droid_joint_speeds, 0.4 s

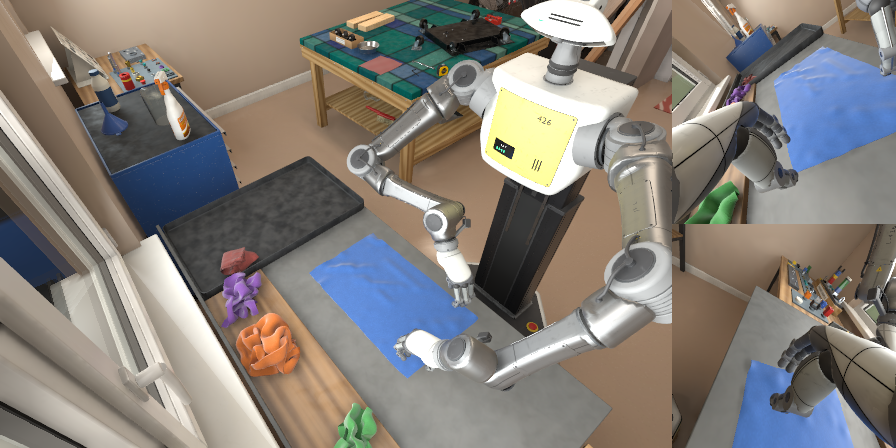R joints 49 30 -82 124 29 -58 35, 417 95 91, 1 4 -100, 30 95 4, 42, tips 14 22 134, 25 80 135, 7 80 135, -11 81 132. L joints 85 50 -128 82 6 27 67, 642 172 91, 0 -4 -100, -15 99 -4, 42, tips 14 -21 134, 25 -80 136, 6 -80 135, -11 -81 131. Torso joints 782. Base. Camera 1027 448 1061, -37 -59 -72, -81 59 -7

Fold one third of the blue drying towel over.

[0.10, -0.09, -0.09, -0.11, 0.15, 0.16, -0.23, 0.59, 0.000, 0.000, 0.000, 0.000, 0.000, 0.000, 0.000, 0.000, 0.000, 0.000, 0.000, 0.000, -0.05, -0.11, 0.02, -0.16, 0.01, 0.13, -0.06, 0.59, 0.000, 0.000, 0.000, 0.000, 0.000, 0.000, 0.000, 0.000, 0.000, 0.000, 0.000, 0.000, 0.000, 0.000, 0.000, 0.000]
